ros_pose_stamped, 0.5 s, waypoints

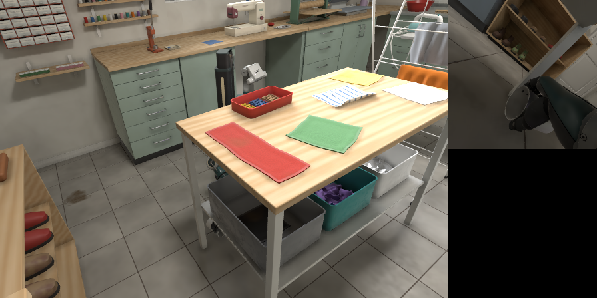R -54 -567 78, -36 -32 -87, -60 -64 48, 72, tips 15 4 126, 21 90 126, 4 91 126, -13 93 122, -28 91 109. Camera 283 -1646 1379, -21 82 -54, 98 21 -6
pose: {position: {x: -0.0537, y: -0.5669, z: 0.0779}, orientation: {x: 0.897, y: -0.364, z: -0.113, w: 0.223}}
gripper: {position: 0.0715}
thumb: {thumb_x: 0.0153, thumb_y: 0.0040, thumb_z: 0.1261}
index: {index_x: 0.0209, index_y: 0.0896, index_z: 0.1260}
middle: {middle_x: 0.0039, middle_y: 0.0914, middle_z: 0.1257}
ring: {ring_x: -0.0128, ring_y: 0.0929, ring_z: 0.1217}
little: {little_x: -0.0280, little_y: 0.0909, little_z: 0.1087}

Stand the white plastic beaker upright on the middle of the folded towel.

pose: {position: {x: -0.1301, y: -0.5091, z: 0.0931}, orientation: {x: 0.893, y: -0.367, z: -0.120, w: 0.232}}
gripper: {position: 0.0569}
thumb: {thumb_x: 0.0143, thumb_y: 0.0280, thumb_z: 0.1257}
index: {index_x: 0.0204, index_y: 0.0746, index_z: 0.1259}
middle: {middle_x: 0.0042, middle_y: 0.0834, middle_z: 0.1245}
ring: {ring_x: -0.0119, ring_y: 0.0887, ring_z: 0.1225}
little: {little_x: -0.0279, little_y: 0.0897, little_z: 0.1094}
